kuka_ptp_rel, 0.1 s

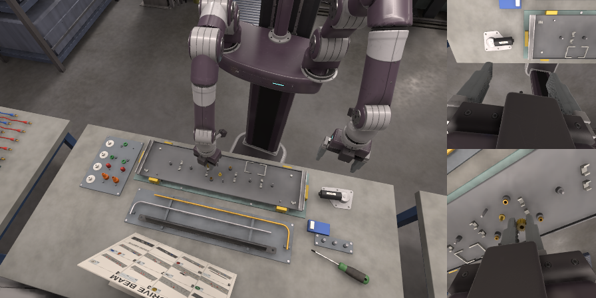R joints -15 50 27 81 -2 22 23, 464 -81 96, 0 -1 -100, -10 -99 1, 17. L joints 24 19 11 112 0 38 -24, 388 334 314, 0 0 -100, 0 -100 0, 94. Torso joints 893. Base. Camera 850 182 1015, -45 -23 -87, -41 91 -2

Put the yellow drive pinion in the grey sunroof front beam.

R: PTP_REL {A1 -1.72, A2 1.17, A3 -0.32, A4 -1.20, A5 -0.05, A6 0.27, A7 0.90}
R: GRIP(0.3)
